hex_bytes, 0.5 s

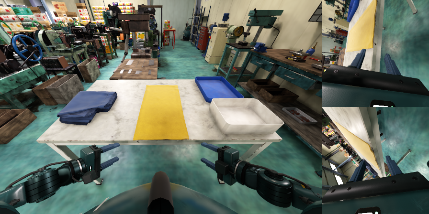R 186 444 226, -49 51 70, 0 81 -59, 59. L -193 442 226, 57 48 67, -10 85 -52, 55. Base. Head 0 40. Camera 500, 0 64 77, 100 0 0

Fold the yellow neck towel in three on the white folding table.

7FF7C58477FA83F7F876F7F77A48387EB812C30807800800800800800
